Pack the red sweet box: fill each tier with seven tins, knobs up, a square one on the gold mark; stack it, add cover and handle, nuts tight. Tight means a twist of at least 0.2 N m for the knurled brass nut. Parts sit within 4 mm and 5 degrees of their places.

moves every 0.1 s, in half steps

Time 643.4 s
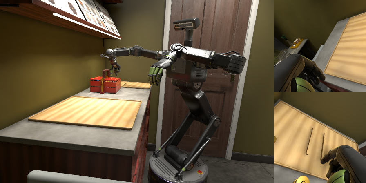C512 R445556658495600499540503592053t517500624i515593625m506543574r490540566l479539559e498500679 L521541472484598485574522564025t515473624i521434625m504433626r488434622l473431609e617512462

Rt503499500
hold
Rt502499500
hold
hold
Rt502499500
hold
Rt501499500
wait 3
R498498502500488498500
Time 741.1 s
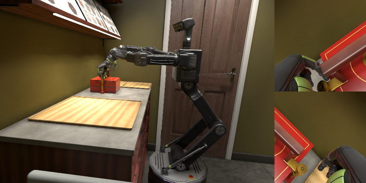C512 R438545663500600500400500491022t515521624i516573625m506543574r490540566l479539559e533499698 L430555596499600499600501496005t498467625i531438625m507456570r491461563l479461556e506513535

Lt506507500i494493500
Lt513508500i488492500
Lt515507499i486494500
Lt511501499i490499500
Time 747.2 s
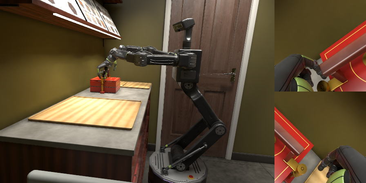C512 R438545663500600500400500491022t515521624i516573625m506543574r490540566l479539559e533499698 L430555596499600499600501496014t506473625i523431625m507456570r491461563l479461556e506513535

Lt512503500i489499500
Lt507496499i495505499
Lt502489498i499511498
Lt501487498i501513498
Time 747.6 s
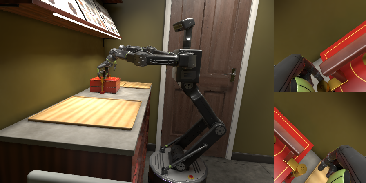C512 R438545663500600500400500491022t515521624i516573625m506543574r490540566l479539559e533499698 L430555596499600499600501496011t515471624i515435625m507456570r491461563l479461556e506513535

Lt498489498
Lt498490498i503510498
Lt497489497i504510497
Lt496488498i504511497
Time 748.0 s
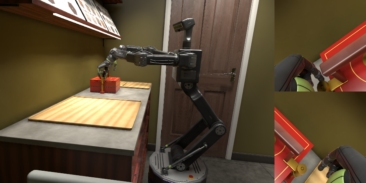C512 R438545663500600500400500491022t515521624i516573625m506543574r490540566l479539559e533499698 L430555596499600499600501496010t513471624i518436625m507456570r491461563l479461556e506513535

Lt495487498i504511497
Lt496486498i504511497
Lt497486498i503512497
Lt499486498i502512497
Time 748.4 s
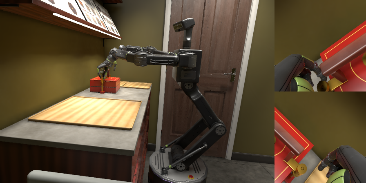C512 R438545663500600500400500491022t515521624i516573625m506543574r490540566l479539559e533499698 L430555596499600499600501496005t504467625i525438625m507456570r491461563l479461556e506513535

Lt501486498i500512497
Lt496498500i504501500
Lt495501500i505498500
Lt497503500i504496500
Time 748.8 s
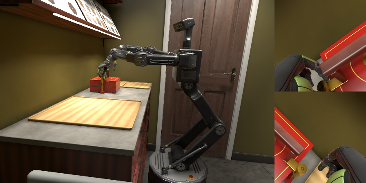C512 R438545663500600500400500491022t515521624i516573625m506543574r490540566l479539559e533499698 L430555596499600499600501496004t499466625i530439625m507456570r491461563l479461556e506513535

Lt502505499i498494500
Lt509508500i491492500
Lt515508500i486493500
Lt514505500i488496500
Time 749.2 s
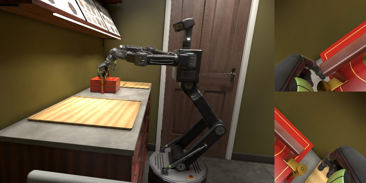C512 R438545663500600500400500491022t515521624i516573625m506543574r490540566l479539559e533499698 L430555596499600499600501496014t507473625i523431625m507456570r491461563l479461556e506513535

Lt509498499i493502500
Lt504491498i498509499
Lt501488498i500513498
Lt498489498i501511498
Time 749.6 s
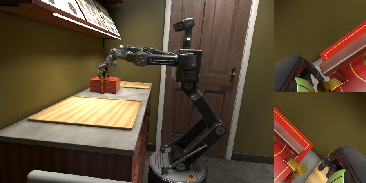C512 R438545663500600500400500491022t515521624i516573625m506543574r490540566l479539559e533499698 L430555596499600499600501496010t515471624i515435625m507456570r491461563l479461556e506513535

Li502510498
Lt497489498
Lt497489497i504510497
Lt496488498i505511497
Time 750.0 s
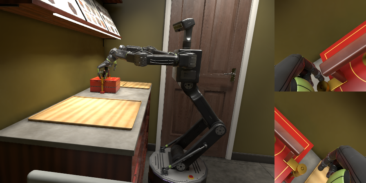C512 R438545663500600500400500491022t515521624i516573625m506543574r490540566l479539559e533499698 L430555596499600499600501496010t512470625i517435626m507456570r491461563l479461556e506513535

Lt496487498i505512497
Lt497486498i504512497
Lt498485498i502512497
Li501512497
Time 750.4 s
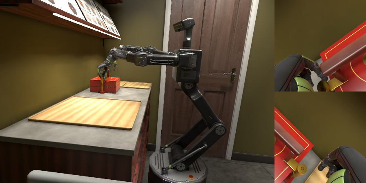C512 R438545663500600500400500491022t515521624i516573625m506543574r490540566l479539559e533499698 L430555596499600499600501496005t504468625i526439625m507456570r491461563l479461556e506513535

Lt496497500i503502500
Lt495500500i504499500
Lt495502500i504497500
Lt500504500i501495500
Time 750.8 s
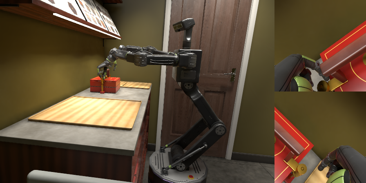C512 R438545663500600500400500491022t515521624i516573625m506543574r490540566l479539559e533499698 L430555596499600499600501496005t498467625i531438625m507456570r491461563l479461556e506513535

Lt507507500i494492500
Lt513508500i487492500
Lt515507499i486494500
Lt510501499i490500500
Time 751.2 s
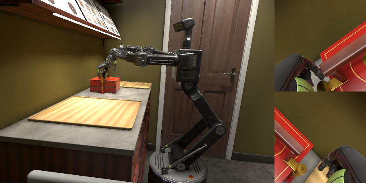C512 R438545663500600500400500491022t515521624i516573625m506543574r490540566l479539559e533499698 L430555596499600499600501496017t512475625i518430625m507456570r491461563l479461556e506513535

Lt506494499i496507499
Lt502488498i500512498
Lt501488498i501512498
Lt498489498
Li503510498
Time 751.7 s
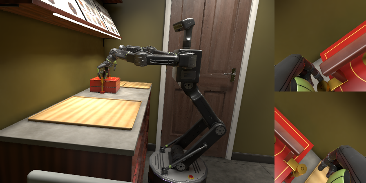C512 R438545663500600500400500491022t515521624i516573625m506543574r490540566l479539559e533499698 L430555596499600499600501496010t515471624i515435625m507456570r491461563l479461556e506513535

Lt497489497i504510497
Lt496488497i505511497
Lt496487498i505511497
Lt496486498i504512497
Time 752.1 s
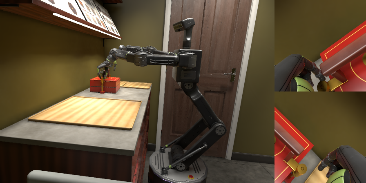C512 R438545663500600500400500491022t515521624i516573625m506543574r490540566l479539559e533499698 L430555596499600499600501496009t509470625i521436625m507456570r491461563l479461556e506513535

Lt498486498i503512497
Lt499486498i501512497
Lt501486498
Lt496499500i503500500
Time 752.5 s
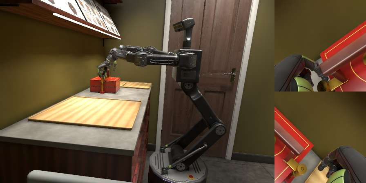C512 R438545663500600500400500491022t515521624i516573625m506543574r490540566l479539559e533499698 L430555596499600499600501496002t502465625i527440625m507456570r491461563l479461556e506513535

Lt495502500i505497500
Lt497504500i503496500
Lt503506500i497493500
Lt511508500i490492500
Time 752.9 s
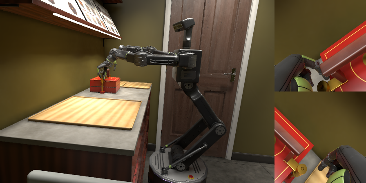C512 R438545663500600500400500491022t515521624i516573625m506543574r490540566l479539559e533499698 L430555596499600499600501496007t499469625i530436625m507456570r491461563l479461556e506513535

Lt516507500i486493500
Lt513503499i488497500
Lt507497499i493504500
Lt503491498i498510499
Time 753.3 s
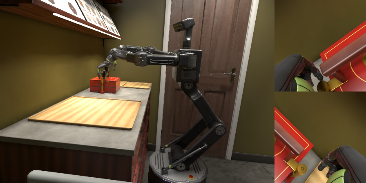C512 R438545663500600500400500491022t515521624i516573625m506543574r490540566l479539559e533499698 L430555596499600499600501496015t515473624i515431625m507456570r491461563l479461556e506513535

Lt501488498i501513498
Lt499489498i502511498
Lt498490498
Lt497489498i503510497
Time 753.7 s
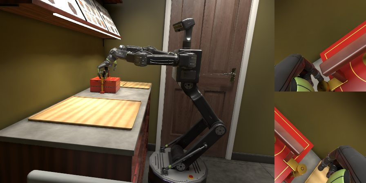C512 R438545663500600500400500491022t515521624i516573625m506543574r490540566l479539559e533499698 L430555596499600499600501496010t514471624i516435626m507456570r491461563l479461556e506513535

Lt496489498i504511497
Lt496488498i505511497
Lt496486498i505512497
Lt497486498i504512497
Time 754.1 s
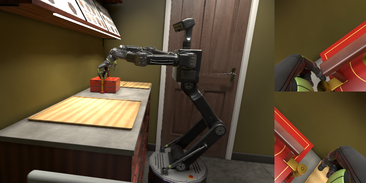C512 R438545663500600500400500491022t515521624i516573625m506543574r490540566l479539559e533499698 L430555596499600499600501496007t507469625i523437626m507456570r491461563l479461556e506513535

Lt498485498i502513497
Li501512497
Lt497498500i504501500
Lt496501500i505498500
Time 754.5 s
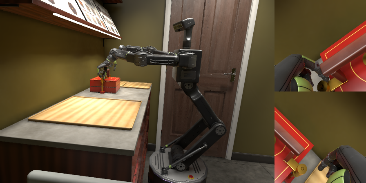C512 R438545663500600500400500491022t515521624i516573625m506543574r490540566l479539559e533499698 L430555596499600499600501496002t500466625i529440625m507456570r491461563l479461556e506513535

Lt497502500i504496500
Lt500505500i499494500
Lt507507500i492493500
Lt514508500i487493500
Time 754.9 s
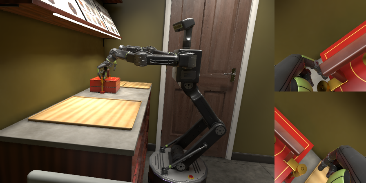C512 R438545663500600500400500491022t515521624i516573625m506543574r490540566l479539559e533499698 L430555596499600499600501496011t503471625i526433625m507456570r491461563l479461556e506513535

L504498497t515506500i487495500
Lt510500499i491501500
Lt504493498i496507499
Lt502488498i500513498
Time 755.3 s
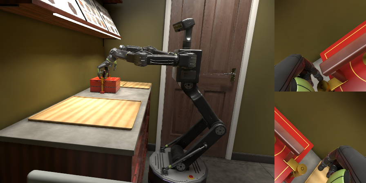C512 R438545663500600500400500491022t515521624i516573625m506543574r490540566l479539559e533499698 L430555596499600499600501496012t515472624i515434625m507456570r491461563l479461556e506513535

Lt499489498i502512498
Lt498490498
Lt498490498i503510498
Lt497489498i504511497
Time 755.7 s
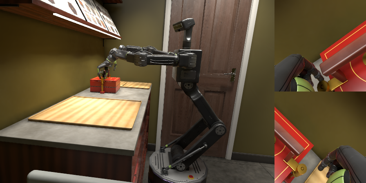C512 R438545663500600500400500491022t515521624i516573625m506543574r490540566l479539559e533499698 L430555596499600499600501496010t513470624i517435626m507456570r491461563l479461556e506513535

Lt496488498i504511497
Lt495487498i504512497
Lt496486498i503512497
Lt498486498i503513497
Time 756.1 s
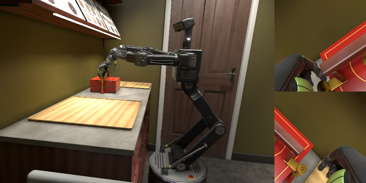C512 R438545663500600500400500491022t515521624i516573625m506543574r490540566l479539559e533499698 L430555596499600499600501496006t505468625i524437626m507456570r491461563l479461556e506513535

Lt500486498
Lt497497500i504503500
Lt496500500i504500500
Lt495502500i505498500
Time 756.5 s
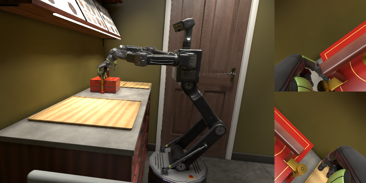C512 R438545663500600500400500491022t515521624i516573625m506543574r490540566l479539559e533499698 L430555596499600499600501496003t500466625i530440626m507456570r491461563l479461556e506513535

Lt499503500i502496500
Lt505506500i496493500
Lt512508500i488492500
Lt515507499i485494499
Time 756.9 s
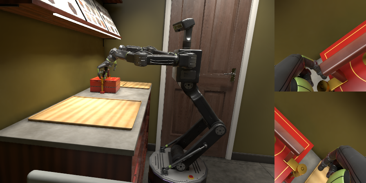C512 R438545663500600500400500491022t515521624i516573625m506543574r490540566l479539559e533499698 L430555596499600499600501496014t507472625i523431626m507456570r491461563l479461556e506513535

Lt512503499i489498499
Lt507496499i495505499
Lt502490499i499511499
Lt501487498i501513498
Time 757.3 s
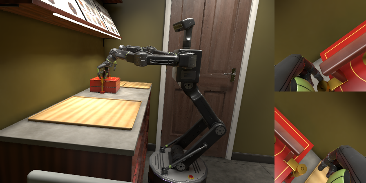C512 R438545663500600500400500491022t515521624i516573625m506543574r490540566l479539559e533499698 L430555596499600499600501496011t515471624i515434625m507456570r491461563l479461556e506513535

Lt498489498
Lt497490498i502510498
Lt497489497i504510497
Lt496489497i505511497
Lt495488497i505512497
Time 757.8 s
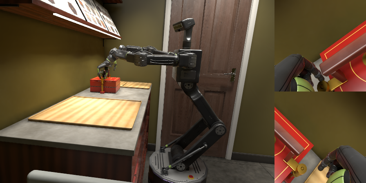C512 R438545663500600500400500491022t515521624i516573625m506543574r490540566l479539559e533499698 L430555596499600499600501496009t512470624i519435625m507456570r491461563l479461556e506513535

Lt496487498i504512497
Lt497486498i503512497
Lt499486498i502512497
Lt501486498i500512497
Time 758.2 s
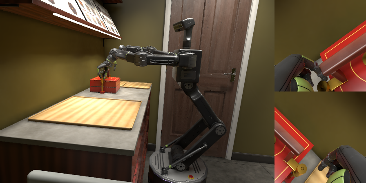C512 R438545663500600500400500491022t515521624i516573625m506543574r490540566l479539559e533499698 L430555596499600499600501496004t504467624i526439625m507456570r491461563l479461556e506513535

Lt496498500i503501500
Lt495501500i505498500
Lt496503500i503496500
Lt502506500i499494500
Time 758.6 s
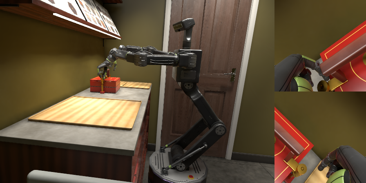C512 R438545663500600500400500491022t515521624i516573625m506543574r490540566l479539559e533499698 L430555596499600499600501496004t498466624i531438625m507456570r491461563l479461556e506513535

Lt509508500i491492500
Lt515508500i486493500
Lt514504500i487497500
Lt509498499i493502499
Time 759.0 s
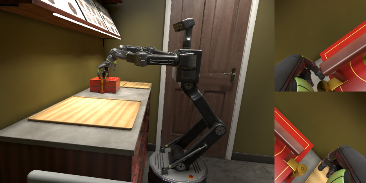C512 R438545663500600500400500491022t515521624i516573625m506543574r490540566l479539559e533499698 L430555596499600499600501496016t512474625i518430625m507456570r491461563l479461556e506513535

Lt504491499i498509499
Lt501488498i500512498
Lt498489498i501511498
hold
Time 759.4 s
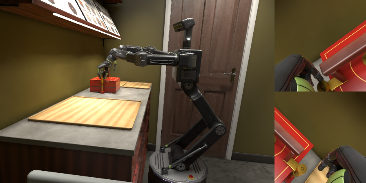C512 R438545663500600500400500491022t515521624i516573625m506543574r490540566l479539559e533499698 L430555596499600499600501496010t515470624i515435625m507456570r491461563l479461556e506513535

Lt498490498i503510498
Lt497489498i504511498
Lt496488497i504511497
Lt496488497i504511497
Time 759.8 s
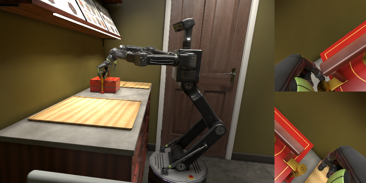C512 R438545663500600500400500491022t515521624i516573625m506543574r490540566l479539559e533499698 L430555596499600499600501496009t510470625i520436626m507456570r491461563l479461556e506513535

Lt497487498i504512497
Lt498486498i503512497
hold
Lt497498500i503501500
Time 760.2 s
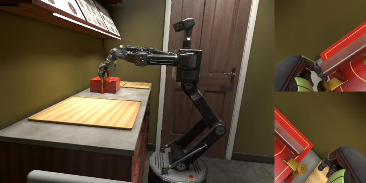C512 R438545663500600500400500491022t515521624i516573625m506543574r490540566l479539559e533499698 L430555596499600499600501496005t504467625i526438625m507456570r491461563l479461556e506513535

Lt496501500i504498500
Lt496503500i504497500
Lt499504500i500495500
Lt506506500i494494500
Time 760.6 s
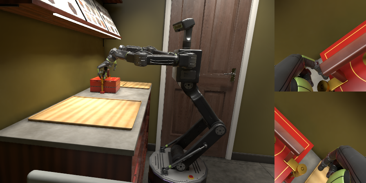C512 R438545663500600500400500491022t515521624i516573625m506543574r490540566l479539559e533499698 L430555596499600499600501496010t501470625i529434625m507456570r491461563l479461556e506513535

Lt512506500i489494500
Lt513505500i487496500
Lt509500499i491501499
Lt504494499i496507499
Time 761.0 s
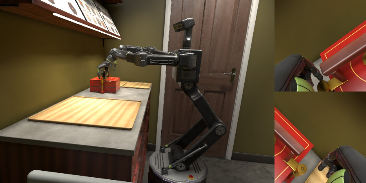C512 R438545663500600500400500491022t515521624i516573625m506543574r490540566l479539559e533499698 L430555596499600499600501496016t515474624i515431625m507456570r491461563l479461556e506513535

Lt502488498i500512498
Lt501488498i501512498
Lt499490498i502510498
Lt498490498
hold
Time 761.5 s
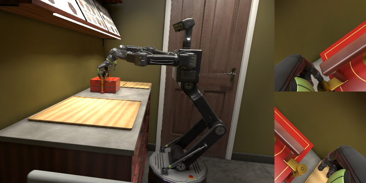C512 R438545663500600500400500491022t515521624i516573625m506543574r490540566l479539559e533499698 L430555596499600499600501496010t514470624i516435625m507456570r491461563l479461556e506513535

Li502510498
Lt498490497
Li503510497
hold
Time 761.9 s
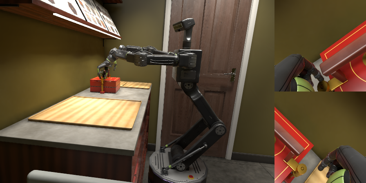C512 R438545663500600500400500491022t515521624i516573625m506543574r490540566l479539559e533499698 L430555596499600499600501496009t512470624i517435626m507456570r491461563l479461556e506513535

hold
Lt499490498
Lt499502500i501497500
Lt499505500i502495500
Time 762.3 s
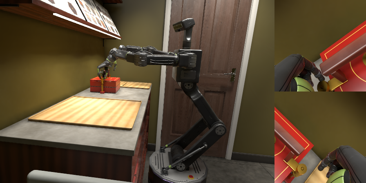C512 R438545663500600500400500491022t515521624i516573625m506543574r490540566l479539559e533499698 L430555596499600499600501496010t511470624i519435625m507456570r491461563l479461556e506513535

Li501495500
Lt501504500i499497500
Lt503502500i496498500
Lt505501500i496499500
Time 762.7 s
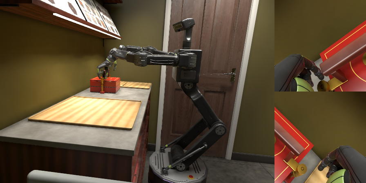C512 R438545663500600500400500491022t515521624i516573625m506543574r490540566l479539559e533499698 L430555596499600499600501496017t511475624i519430625m507456570r491461563l479461556e506513535

Lt504499500i497501500
Lt503495500i499505500
Lt501489499i500510499
Lt501487498i501513498
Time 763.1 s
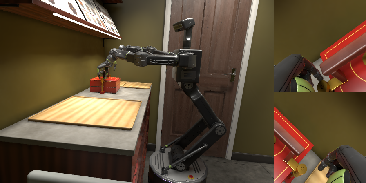C512 R438545663500600500400500491022t515521624i516573625m506543574r490540566l479539559e533499698 L430555596499600499600501496012t515472624i515433625m507456570r491461563l479461556e506513535

Lt498489498
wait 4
Li502510497
hold
Lt499490497
hold
Lt502491498i501508498
Lt501498499i500502499
Lt500504500i500496500
Lt500505500i500495500
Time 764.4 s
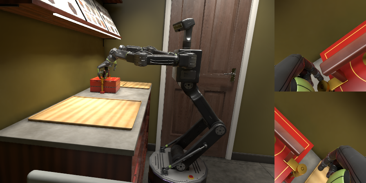C512 R438545663500600500400500491022t515521624i516573625m506543574r490540566l479539559e533499698 L430555596499600499600501496012t514471625i516434625m507456570r491461563l479461556e506513535

hold
Lt501502500i499498500
hold
Li499500500
Lm500500501
Lt500501500i500501500m500500502r500500502l500500502
Li500501500l501501502
Lt500495500i500504500m499500503r499499502l500500503
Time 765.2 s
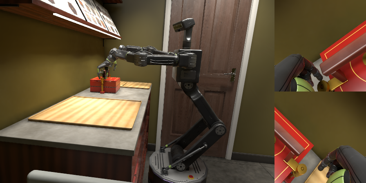C512 R438545663500600500400500491022t515521624i516573625m506543574r490540566l479539559e533499698 L430555596499600499600501496018t515476624i515430625m507456572r491461565l479461558e506513535

Li500504500
Lt500495500i500504500l500500501
Lt500498500i500505500m500500501
Li500501500
Lt500495499i500505499m500500499r500500499l500500499
Lt501490497i501508497m500500497r500500497l501500497
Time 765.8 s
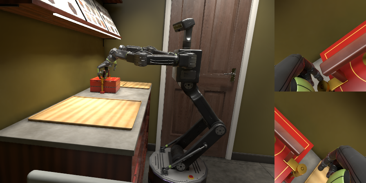C512 R438545663500600500400500491022t515521624i516573625m506543574r490540566l479539559e533499698 L430555596499600499600501496012t515472625i515433626m506457574r490460566l479461559e506513535

Li501508498
Lt501490498i501508498m500500497r500500497
Lm500500497r500500497l501500497
Lm500500497
